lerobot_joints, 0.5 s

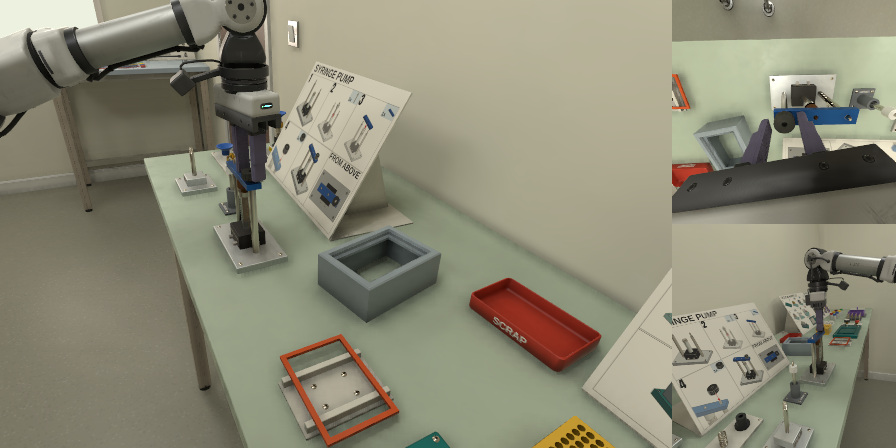R joints -98 108 71 97 69 106 155, 572 345 166, 0 0 -100, -34 94 0, 37. Torso joints 577. Base. Camera 483 -264 397, 32 82 -48, 94 -34 3
{"j1.pos": -97.7, "j2.pos": 108.1, "j3.pos": 71.2, "j4.pos": 96.5, "j5.pos": 69.2, "j6.pos": 105.7, "j7.pos": 155.1, "grip.pos": 34, "t1.pos": 576.9, "forward.pos": 0.0, "left.pos": 0.0, "turn_left.pos": 0.0}

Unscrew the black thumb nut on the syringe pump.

{"j1.pos": -97.9, "j2.pos": 107.5, "j3.pos": 71.2, "j4.pos": 97.1, "j5.pos": 69.8, "j6.pos": 105.5, "j7.pos": 157.0, "grip.pos": 0, "t1.pos": 576.9, "forward.pos": 0.0, "left.pos": 0.2, "turn_left.pos": 0.0}
